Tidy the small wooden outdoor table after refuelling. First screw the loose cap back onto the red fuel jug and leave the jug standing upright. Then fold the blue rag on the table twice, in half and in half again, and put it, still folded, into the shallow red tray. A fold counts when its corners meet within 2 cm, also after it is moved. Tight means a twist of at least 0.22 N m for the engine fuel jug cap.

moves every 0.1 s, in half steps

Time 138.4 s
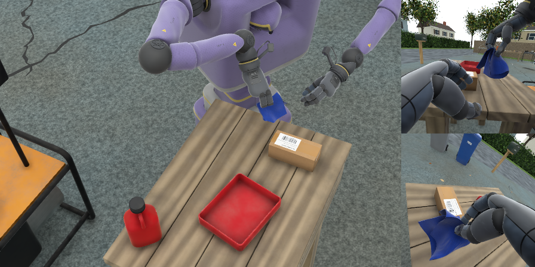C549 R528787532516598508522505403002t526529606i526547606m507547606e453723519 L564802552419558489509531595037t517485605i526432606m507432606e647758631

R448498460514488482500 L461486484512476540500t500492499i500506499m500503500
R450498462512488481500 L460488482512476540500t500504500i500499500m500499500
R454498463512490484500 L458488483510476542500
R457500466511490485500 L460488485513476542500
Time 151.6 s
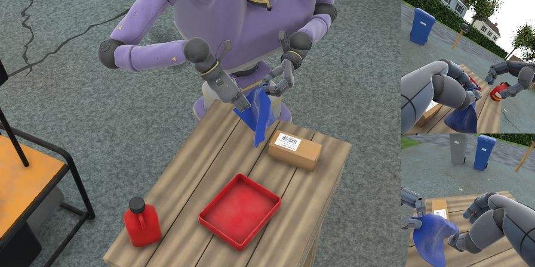C549 R510767517535589529539514409043t528509605i526568606m507568606e417746552 L530769530412531463460499592000t527468605i526454605m507454605e589781633

hold
hold
hold
hold
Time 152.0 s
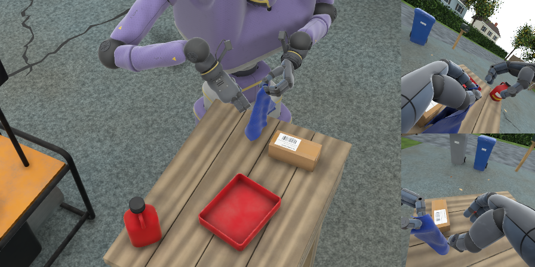C549 R510767517535589529539514409045t528509606i526570606m507570606e417746552 L530769530412531463460499592000t527468605i526454605m507454605e589781633

hold
hold
hold
hold
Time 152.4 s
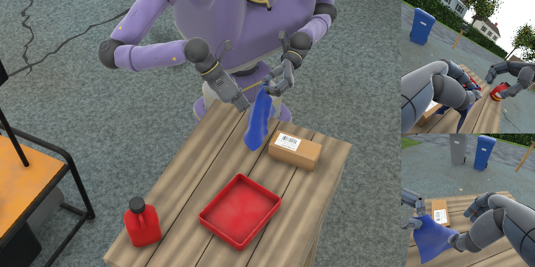C549 R510767517535589529539514409045t528509606i526570606m507570606e417746552 L530769530412531463460499592000t527468605i526454605m507454605e589781633

R493496498502500493500 L500496503500500494500
R482494492502502485500 L498494504502500490500
R471494488503502476500 L496490504506500486500
R464496487503502470500 L494488505508500482500e511484474
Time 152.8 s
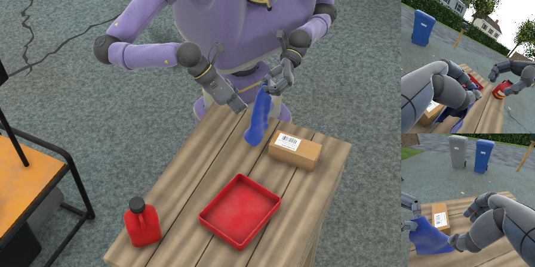C549 R506766515545584530540511409045t528509606i526570606m507570606e412744557 L529769530415537463460499592000t527468605i526454605m507454605e589781632

R460502482505502469500 L494488505508500476500e522476464
R460510482505502466500 L496488504510500475500e519474461
R460524485506502465500 L494488502511500474500e517470456
R460534488508502466500 L493486504511500474500e521464452
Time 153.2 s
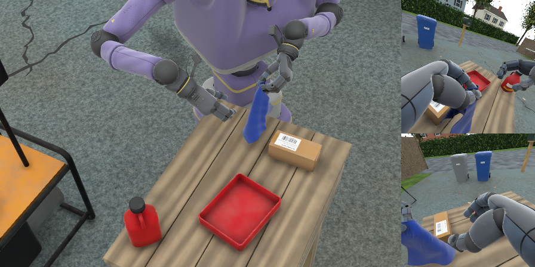C549 R498769511565569533541505409045t528509606i526570606m507570606e408751570 L528767531423555467460500592000t527468605i526454605m507454605e593775624

R464542489508502466500 L494486505510500475500e523458450
R469548493508502466500 L494488505511500477500e521454452
R473554497509502468500 L496490504510500478500e518452454
R477558499509500471500 L496490504508502482500e515454460
